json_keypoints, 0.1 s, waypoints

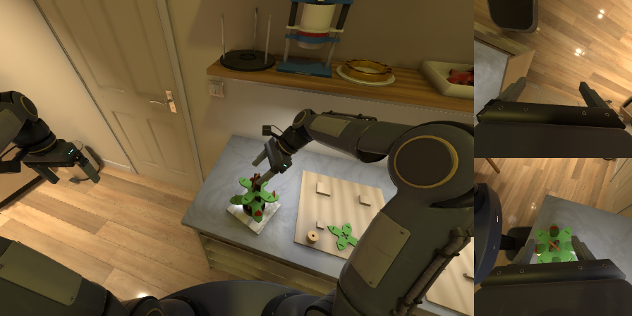R 459 -84 1107, -5 57 -82, 100 6 -2, 75. L 400 464 1162, 0 0 -100, 0 100 0, 110. Base. Camera 54 -1 1586, 70 -2 -71, -3 -100 0
{"right": {"points": [465.1, -151.9, 1205.1, 412.1, -86.3, 1107.4, 506.5, -80.7, 1105.8]}, "left": {"points": [400.2, 463.5, 1282.4, 399.9, 528.5, 1162.4, 399.9, 398.5, 1162.4]}, "base": [0.0, 0.0, 0.000]}

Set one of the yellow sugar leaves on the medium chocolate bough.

{"right": {"points": [461.4, -181.7, 1202.1, 408.0, -116.1, 1104.7, 502.4, -110.3, 1102.8]}, "left": {"points": [400.0, 463.4, 1282.9, 399.9, 528.5, 1163.0, 399.9, 398.5, 1162.9]}, "base": [0.4, 0.9, 0.000]}
